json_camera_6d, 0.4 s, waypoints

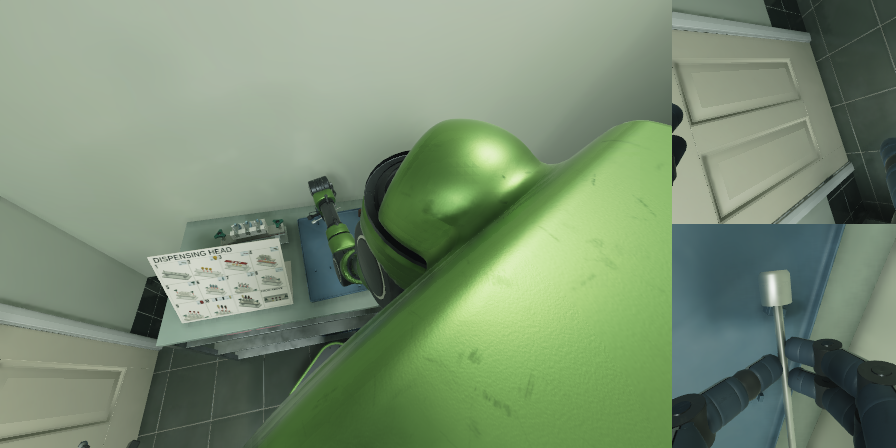R -60 -35 1059, -16 19 97, -51 -85 9, 1, tips 0 -9 144, 12 9 146, -12 9 145. L -571 597 569, -65 18 74, 65 63 42, 126, tips 0 75 145, 12 -74 147, -12 -74 147. Base. Head -52 55. Camera 919, 0 -57 -82
{"right": {"position": [-0.060, -0.035, 1.059], "rotation": [-0.843, 0.485, -0.233, -0.515, -0.853, 0.086], "gripper": 0.001, "thumb": [0.000, -0.009, 0.144], "index": [0.012, 0.009, 0.146], "middle": [-0.012, 0.009, 0.145]}, "left": {"position": [-0.571, 0.597, 0.569], "rotation": [0.389, -0.754, 0.529, 0.650, 0.632, 0.423], "gripper": 0.126, "thumb": [0.000, 0.075, 0.145], "index": [0.012, -0.074, 0.147], "middle": [-0.012, -0.074, 0.147]}, "base": [0.000, 0.000, 0.000], "head": [-0.909, 0.959]}

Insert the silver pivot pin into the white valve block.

{"right": {"position": [-0.061, -0.039, 1.039], "rotation": [-0.631, 0.729, -0.265, -0.748, -0.663, -0.040], "gripper": 0.000, "thumb": [0.000, 0.001, 0.139], "index": [0.012, 0.000, 0.142], "middle": [-0.012, -0.001, 0.142]}, "left": {"position": [-0.571, 0.597, 0.569], "rotation": [0.389, -0.755, 0.528, 0.650, 0.631, 0.423], "gripper": 0.126, "thumb": [0.000, 0.075, 0.145], "index": [0.012, -0.074, 0.147], "middle": [-0.012, -0.074, 0.147]}, "base": [0.000, 0.000, 0.000], "head": [-0.907, 0.959]}
